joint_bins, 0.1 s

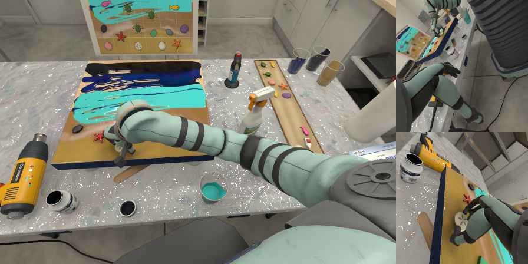R joints 43 16 -44 106 54 -100 59, 449 35 116, 0 0 -100, 81 59 0, 20, tips 13 16 90, 14 61 91, 6 37 58. L joints -21 68 21 90 139 -99 -53, 271 518 101, -7 -3 -100, -41 91 0, 81, tips 13 16 100, 18 -95 101, 3 -95 102. Torso joints 257. Base. Head -25 50. Camera 117 -30 612, 49 -27 -83, -42 -91 5

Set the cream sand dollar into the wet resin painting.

128 128 128 127 127 129 127 53 128 128 128 128 128 128 128 128 128 128 128 128 128 128 128 128 255 128 128 128 128 128 128 128 128 128 128 128 128 128 128 128
